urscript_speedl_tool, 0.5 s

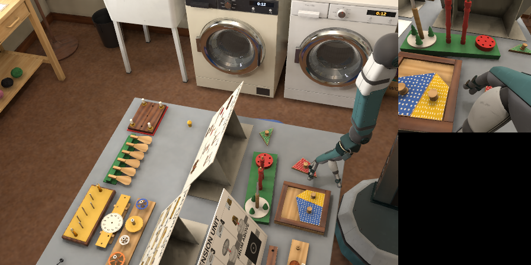R 340 1348 869, -4 85 -52, -77 30 56, 96, tips 15 -11 123, 24 104 125, 6 105 126. Base. Camera 2218, -8 76 65, 100 10 0

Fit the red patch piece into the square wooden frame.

speedl(in_tool([-0.030, 0.003, -0.004, -0.01, 0.02, 0.04]), a=5)
rq_move(0)
set_thumb([0.000, 0.000, 0.000])
set_index([0.000, 0.000, 0.000])
set_middle([0.000, 0.000, 0.000])
set_base([0.000, 0.000, 0.000])
